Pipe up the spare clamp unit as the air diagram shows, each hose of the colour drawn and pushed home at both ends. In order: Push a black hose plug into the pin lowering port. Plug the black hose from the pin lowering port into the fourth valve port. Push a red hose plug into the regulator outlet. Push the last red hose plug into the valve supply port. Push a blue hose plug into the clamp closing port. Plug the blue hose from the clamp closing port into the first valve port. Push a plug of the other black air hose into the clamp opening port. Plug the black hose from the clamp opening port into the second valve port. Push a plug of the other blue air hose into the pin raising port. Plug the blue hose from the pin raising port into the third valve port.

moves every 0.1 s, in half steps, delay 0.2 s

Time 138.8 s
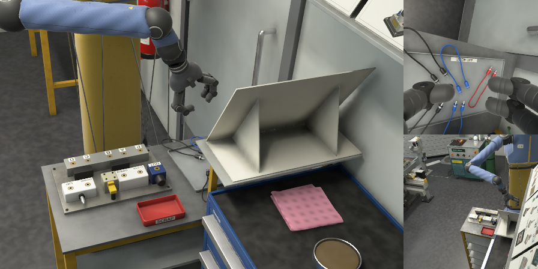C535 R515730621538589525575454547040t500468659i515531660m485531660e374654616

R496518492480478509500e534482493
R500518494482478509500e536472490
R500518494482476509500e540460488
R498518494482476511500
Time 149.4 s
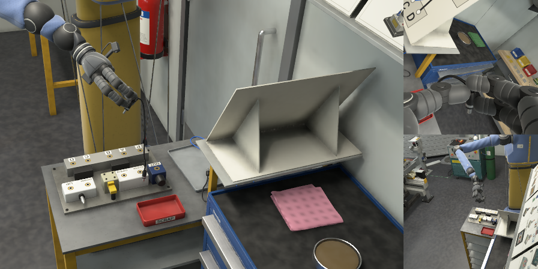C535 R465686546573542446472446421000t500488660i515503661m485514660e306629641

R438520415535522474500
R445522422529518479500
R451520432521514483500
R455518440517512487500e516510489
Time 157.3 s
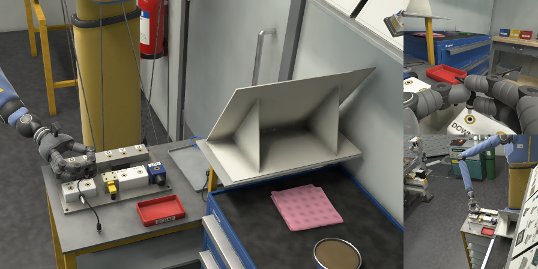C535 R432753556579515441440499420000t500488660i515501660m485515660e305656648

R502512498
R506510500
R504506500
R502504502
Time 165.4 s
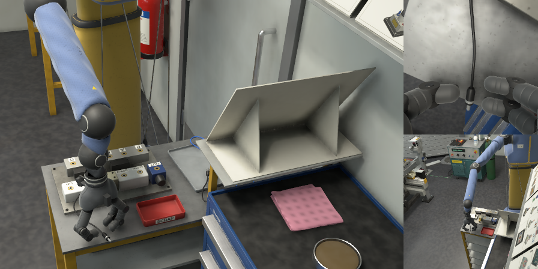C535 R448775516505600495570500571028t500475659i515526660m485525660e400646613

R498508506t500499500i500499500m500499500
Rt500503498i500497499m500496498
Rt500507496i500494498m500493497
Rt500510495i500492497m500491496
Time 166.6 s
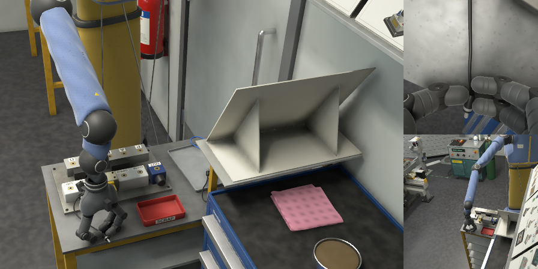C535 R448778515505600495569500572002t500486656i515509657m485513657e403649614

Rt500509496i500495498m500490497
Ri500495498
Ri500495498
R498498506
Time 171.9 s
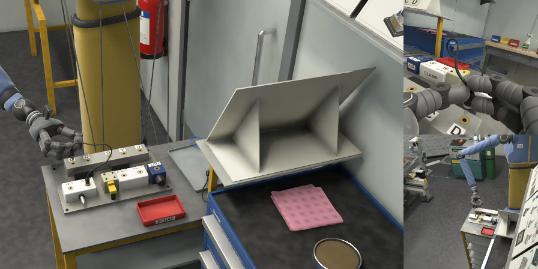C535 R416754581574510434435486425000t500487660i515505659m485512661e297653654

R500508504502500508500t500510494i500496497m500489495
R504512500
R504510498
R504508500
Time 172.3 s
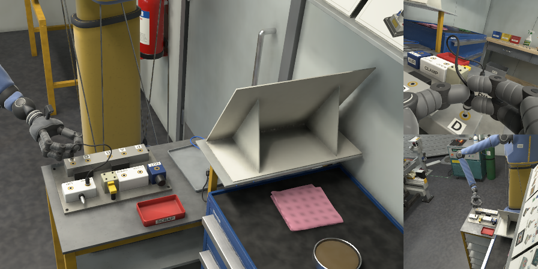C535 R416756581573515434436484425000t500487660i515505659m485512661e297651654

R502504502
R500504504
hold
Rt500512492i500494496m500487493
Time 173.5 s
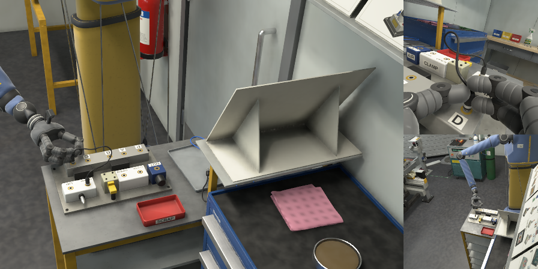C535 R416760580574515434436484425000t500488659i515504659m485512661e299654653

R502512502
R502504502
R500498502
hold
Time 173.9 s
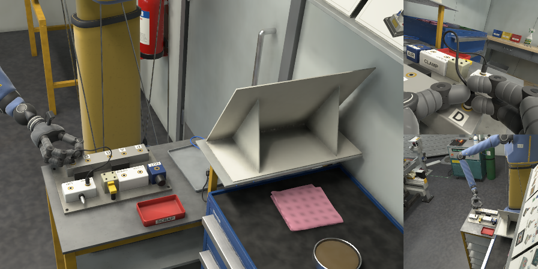C535 R416761580574515434436484425000t500488659i515504659m485512661e299655653

R500498504
hold
hold
Rt500515489i500492494m500484491
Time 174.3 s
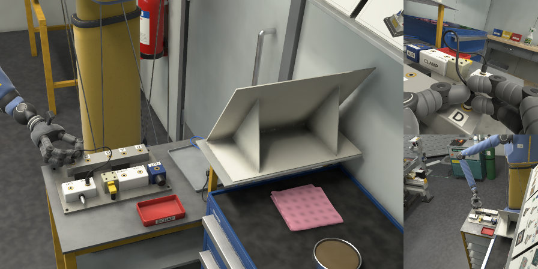C535 R416761580573515434436484425000t500488659i515504659m485512661e299654653

Rt500505495i500503498m500495495
Rt500492498i500515500m500507498
Rt500488500i500518501m500511499
Rt500486501i500517502m500512500
Rt500492501i500509502m500508501
Rt500498500i500503501m500503501
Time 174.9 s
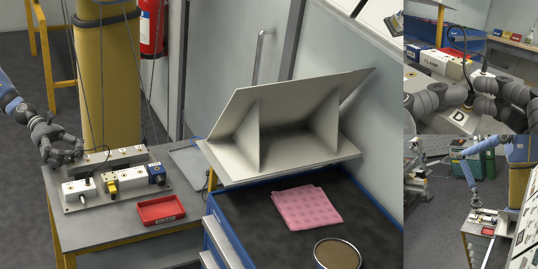C535 R416761580573515434436484425011t500482658i515515659m485517659e299655653

hold
Rm500499500
hold
R496494506
R492492510
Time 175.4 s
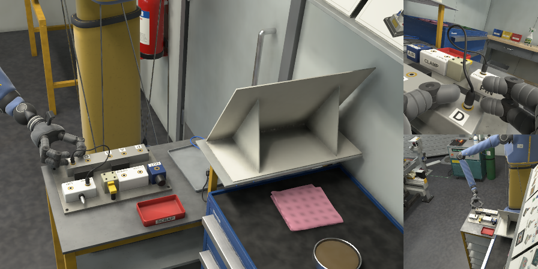C535 R416761580574515434436484425026t500475659i515524660m485524660e299655653

R485484515t500493500i500507500m500507500
R479476521
R479462521
R483446519
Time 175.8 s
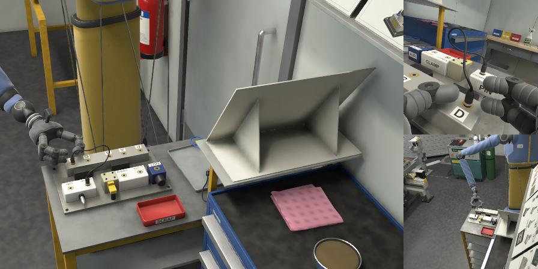C535 R414759582573515434436485425032t500472659i515527660m485526660e298653653

R495438514
R513440511498498502500
R535430513494496508500
R553412518489494519500
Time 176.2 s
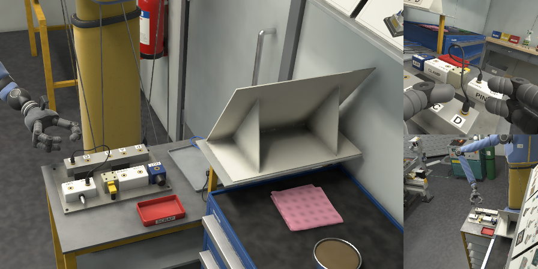C535 R411749586573516434436484425040t500468659i515531660m485530660e292644656

R565404523479492531500
R571408527472486545500
R573426529466482556500
R569446527465478560500
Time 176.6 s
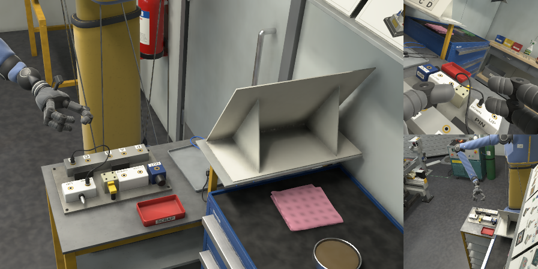C535 R423732589573521435443465425040t500468659i515531660m485530660e288634658

R569464525465474562500
R567474523465472562500
R567484523465470560500
R565490523465466560500
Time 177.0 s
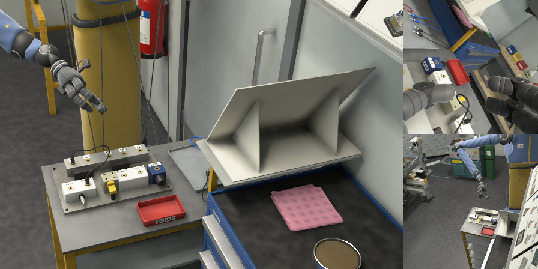C535 R437722594570536438478429433040t500468659i515531660m485530660e287628658

R565492523466464558500
R567492525468462557500e536512464
R565494525470462557500
R569492525467456560500
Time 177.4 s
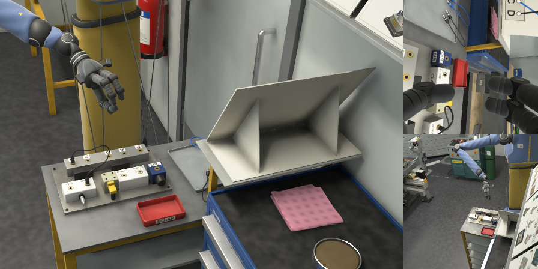C535 R450721598567548443521415452040t500468659i515531660m485530660e292632654

R571494525468454557500
R567496523472452553500
R567494523474450551500
R567494523476450551500
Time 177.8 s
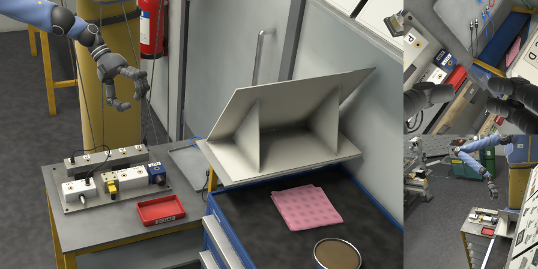C535 R465721603560563450568427489040t500468659i515531660m485530660e303636644

R569496523476448549500e607510435
R569496523478446547500e611500437
R569496525480444547500e617496439
R569496525480442545500e620494445
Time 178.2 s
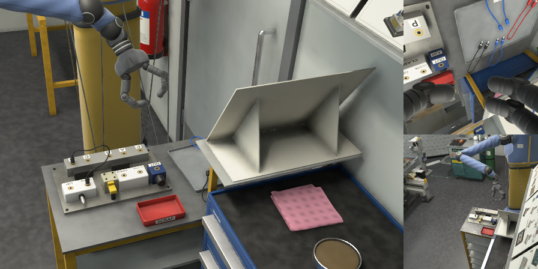C535 R479721607552574458585457531040t500468659i515531660m485530660e322640631

R567498525482440543500e620490453
R567498525484440543500e618486455
R567496523488440541500e622484463
R569498525488436539500e619484469
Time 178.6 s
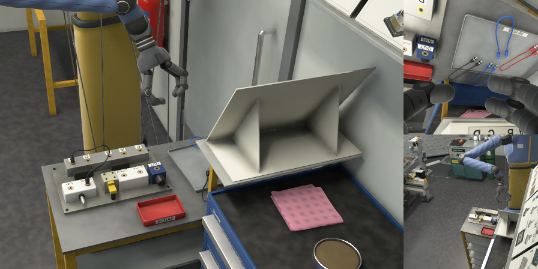C535 R493721611543584467571491570040t500468659i515531660m485530660e346639620

R569498525489434534500e611478475
R567498525491434532500
R567496523493434532500
R569496525495432530500
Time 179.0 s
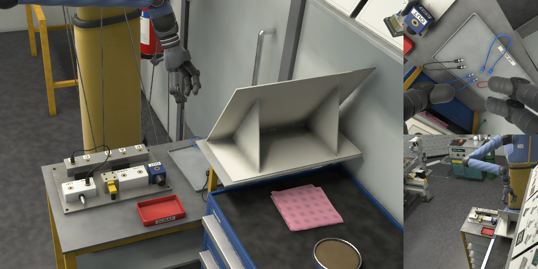C535 R507721616533592478530512594040t500468659i515531660m485530660e371635613

R569496525497430528500e610458493
R567498525499428524500e616422499
R567498525501428522500e616398503
R569500523503430520500e619408513
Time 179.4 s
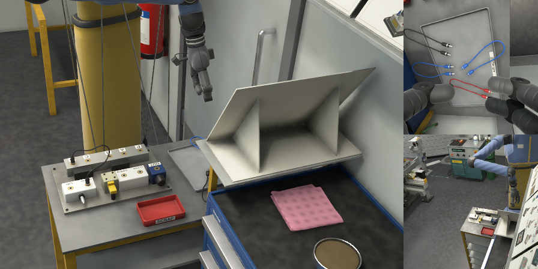C535 R521721620521597489477516596040t500468659i515531660m485530660e395628610

R573514527505428518500e625432523
R579524527507428516500e634456532
R577546527507434514500e630492536
R575570527506446510500e622528539
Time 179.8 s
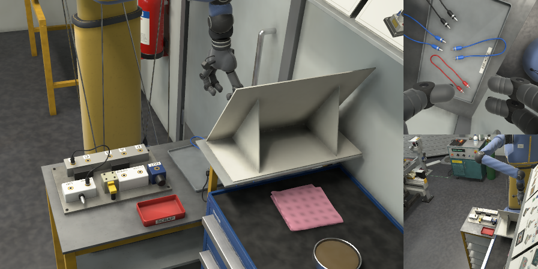C535 R536723625509600500430507571040t500468659i515531660m485530660e421609613

R561596527506462506500e600556534
R549608522504478502500e577570531
R535616521500490500500e561580527
R527614517e551580526
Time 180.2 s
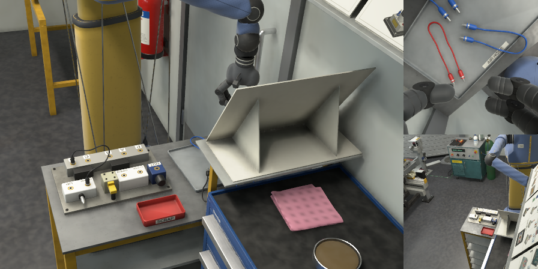C535 R550739630501600507409497542040t500468659i515531660m485530660e447612621

R523592513e537566522
R519578513
R513556511
R506534508
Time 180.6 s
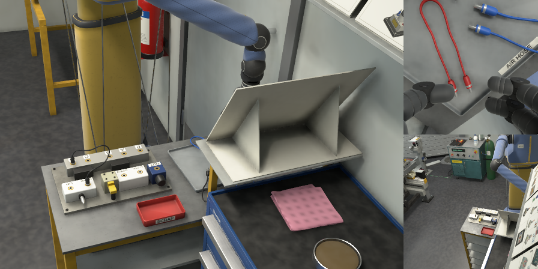C535 R556760632500600508408497539040t500468659i515531660m485530660e458626626

R502518504
hold
R500498504500500500500
hold
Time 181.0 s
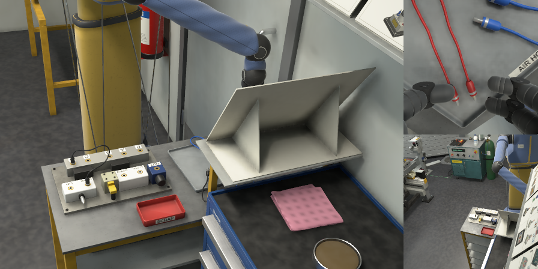C535 R558769633500600507408498540040t500468659i515531660m485530660e461633628

R500498502
R500504502t500507500i500495500m500495500
R500516502500502500500
R500524502i500495500m500495500
R500526502i500495500m500495500
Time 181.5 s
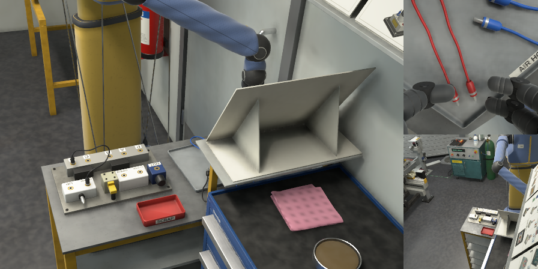C535 R558769633500600507408498540038t500469659i515530660m485530660e461633629

R502524504t500501500i500495500m500496500
R502522504t500502500m500497500
R500516504t500499499i500499499
Rt500503498i500496498m500496498
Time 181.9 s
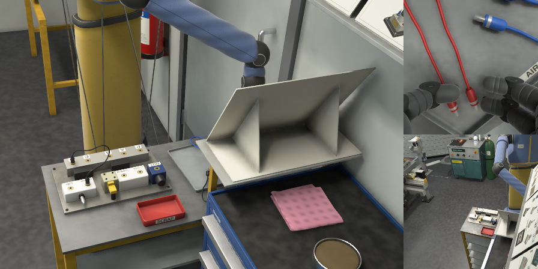C535 R558774633500600507409497540026t500475659i515524660m485524660e462637630

R498504504500502500500t500506497i500493497m500493497
Rt500508497i500493498m500493497
Ri500494498m500494498
Rt500508497i500494498m500494498
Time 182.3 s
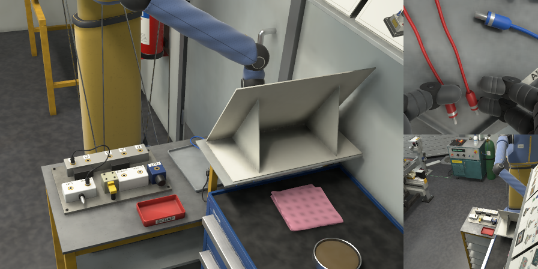C535 R558777633501600507409498541019t500477657i515519658m485519659e462638630

Rt500508498i500494498m500494498
Ri500495499m500494499
Rt500507499i500495500m500493499
Rt500507497m500492498
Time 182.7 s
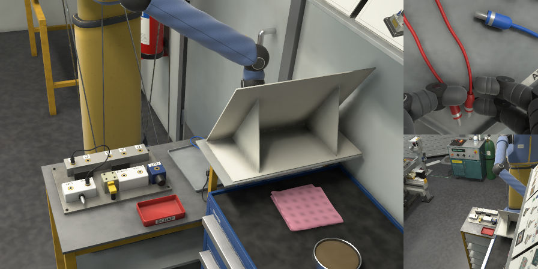C535 R558777633501600507409498541005t500485655i515512656m485513657e462639630

R500500502t500508497i500495499m500492498
Rt500509496i500495499m500491497
hold
Rt500509496i500495499m500490497
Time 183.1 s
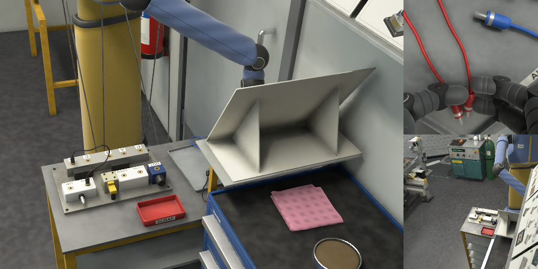C535 R558777633501600507409498541002t500486656i515508657m485513658e462639630

Rt500510495i500495498
Rm500489496
R498494504
R498480502
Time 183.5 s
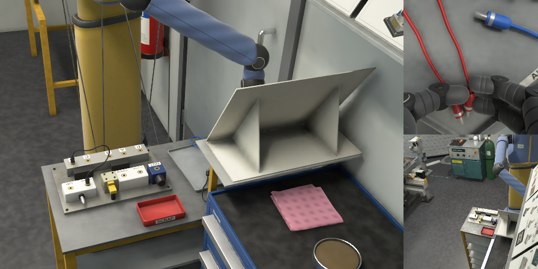C535 R558777633501600507409498541000t500486657i515506658m485512659e462639630

R500464502t500510495i500496498m500490496
R502456502t500506497i500499500m500492498
R500464502t500505498m500493498
R500480500
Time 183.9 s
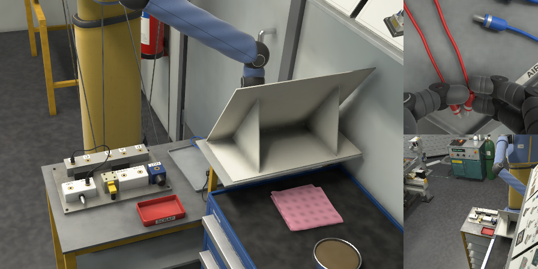C535 R558774633501600507409498541000t500487658i515506658m485512659e461636629

hold
hold
hold
hold
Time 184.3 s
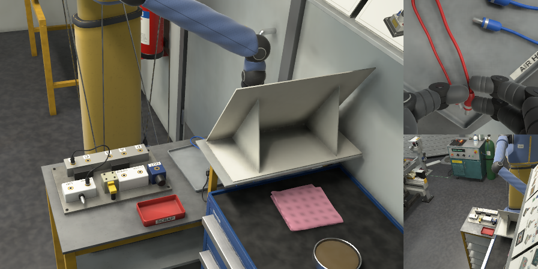C535 R558769633501600507409498541001t500486659i515507659m485512660e461634628

R498486504498500500500t500508496i500497498m500492497
R498472506498500498500m500491496
R498456508496502494500t500508495i500496498
R498448508492506492500t500508495
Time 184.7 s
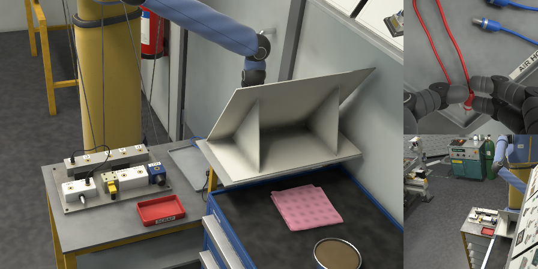C535 R558768633501600507409498541001t500486659i515507659m485512661e461633628

R498438508489512488500
R496432510489518484500e451468474
R496426510489526480500t500509495i500496498m500490496e443466472
R498422510489532478500m500491496
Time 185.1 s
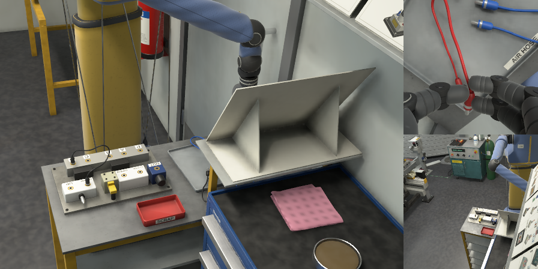C535 R558757634508600500412507547000t500486659i515506659m485512661e454627624

R497418512491540474500m500490495
R497418514493546470500i500496497
R495422512493552468500t500511493i500494496m500488494
R497432512497558466500t500513492i500493496m500487494e451500484
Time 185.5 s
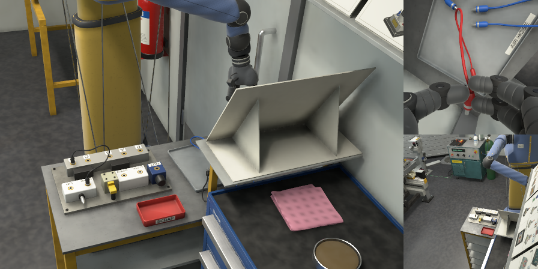C535 R557741636524596488429526566000t500487659i515506659m485512661e441620618

R498440510500564464500t500514491i500492495m500486493e459508486
R498448510506566462500t500516490i500491495m500484492e463514488
R498452510510564460500t500518488i500490494m500482491
R498456508514562459500
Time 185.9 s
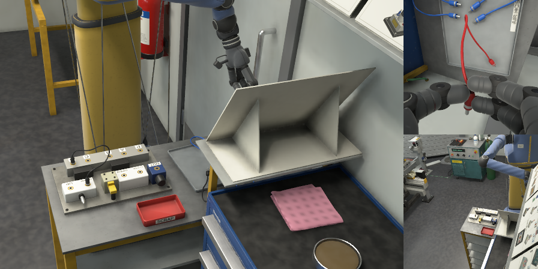C535 R557726637540588473473540588000t500487659i515505658m485512661e431619615

R498454508518560457500
R496458510520558455500i500490493
R496458508520558453500e472534497
R498456508522556451500e472536497
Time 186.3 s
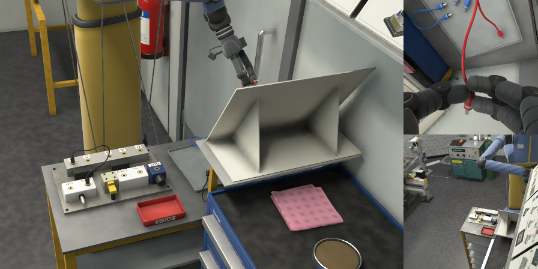C535 R556717638551578462525529592000t500488659i515504659m485512661e424624613

R500456510524552449500e468542497
R498456508526550449500e466548497
R496456508528548447500e462552500
R496458508530546447500e464554502
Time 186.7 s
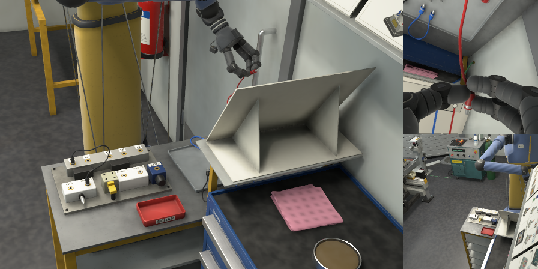C535 R556708639559565452564497576000t500488659i515504659m485512661e419631613

R496458506534544446500e458558504
R494456506536542446500e456558506
R490458504536540446500e450556508
R488462503538540446500e448556508
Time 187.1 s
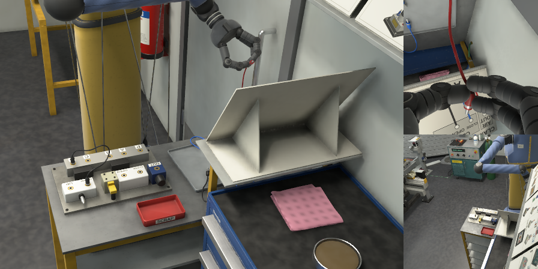C535 R555699639565553445576454546000t500488659i515504659m485512661e413642614

R484466499542538448500e444550508
R480468497544536448500e438542509
R476470495546534450500e436536507
R472474493548534450500
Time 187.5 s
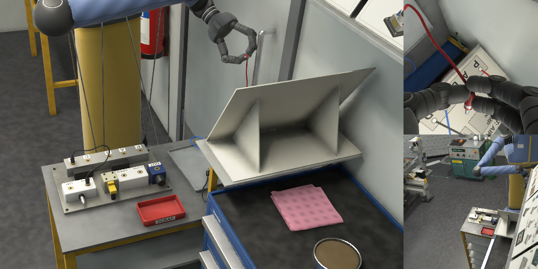C535 R552692638567544441559420507000t500488659i515504659m485512661e404657616

R470476491548532450500
R467482487550532452500e427536513
R465484485552532452500e431534515
R463490484552532452500e427536521
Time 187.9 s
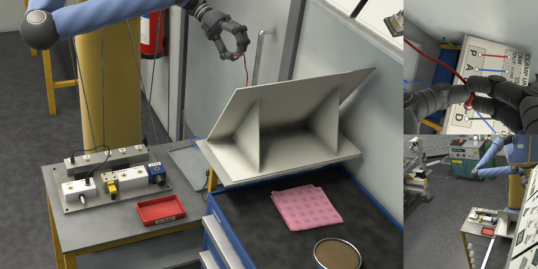C535 R546688635567541439524409465000t500488659i515504659m485512661e392670620

R461492480550532452500e421534523
R457498478550532452500e419534528
R453504474548530454500e413522526
R449512470546528458500e407514524
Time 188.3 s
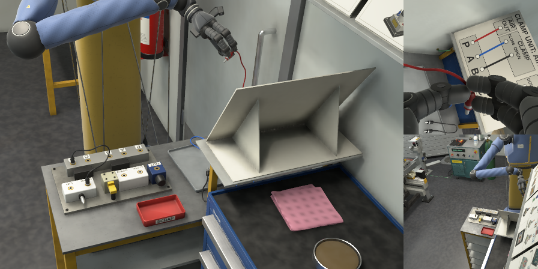C535 R539687631567541439487425435000t500488659i515504659m485512661e378682627

R451516472540524462500e411506524
R453518474535522466500e417506526
R457520476529518473500e425506525
R461520480525514477500e433504525
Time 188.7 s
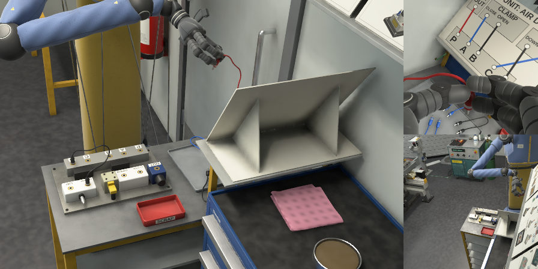C535 R527691624568541439451464421000t500488659i515504659m485512661e362687633

R465520481519512481500e441500521
R469520483513510485500
R475518487508506492500t500517489i500491494
R482514493504504496500t500513492i500494496m500485493
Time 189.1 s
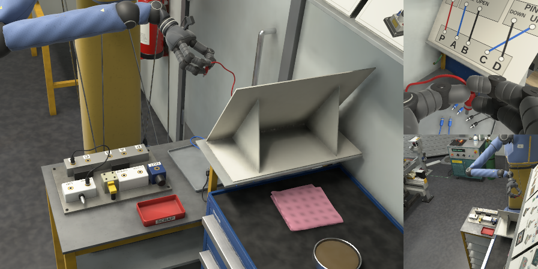C535 R519696618568541439438487422000t500488659i515504659m485512661e349688637

R490506496502502498500t500510494i500496498m500488495
Rt500509494i500497498
hold
hold
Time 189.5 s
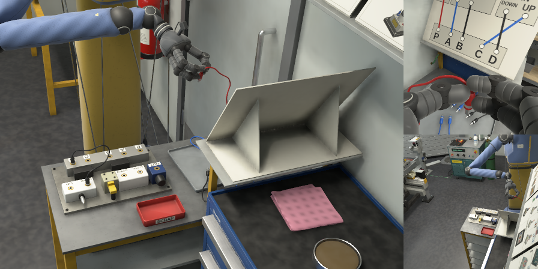C535 R515699616568541439436492423000t500487660i515504659m485512662e344688640

R500498504
hold
hold
hold
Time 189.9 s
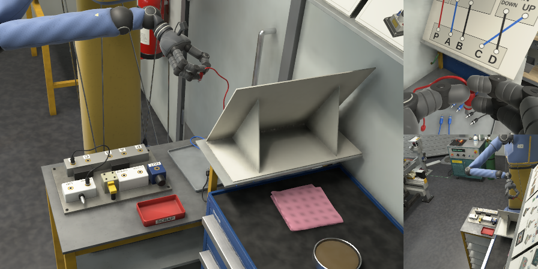C535 R515699616568541439436492423000t500487660i515504659m485512662e343688640

hold
hold
hold
hold
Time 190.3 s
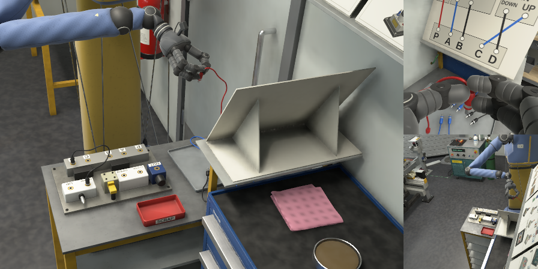C535 R515699616568541439436492423000t500487660i515505659m485512662e343688640

hold
hold
hold
hold
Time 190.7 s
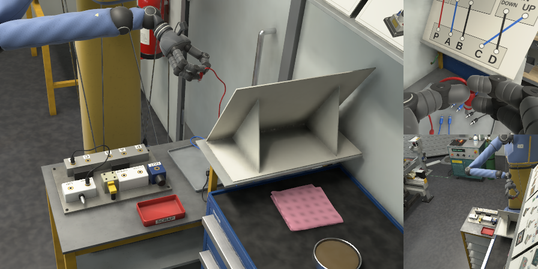C535 R515699616568541439436492423000t500487660i515505659m485512662e343688640

hold
hold
hold
hold
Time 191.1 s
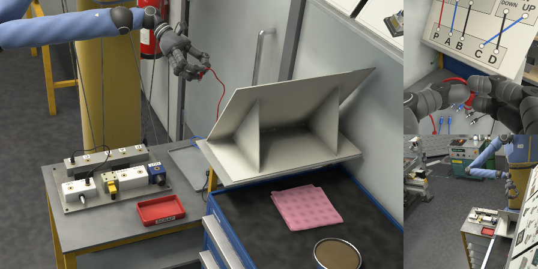C535 R515699616568541439436492423000t500487660i515505659m485512662e343688640

hold
hold
hold
hold
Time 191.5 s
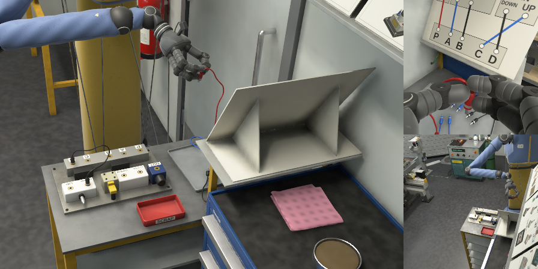C535 R515699616568541439436492423000t500487660i515505659m485512662e343688640

hold
hold
hold
hold
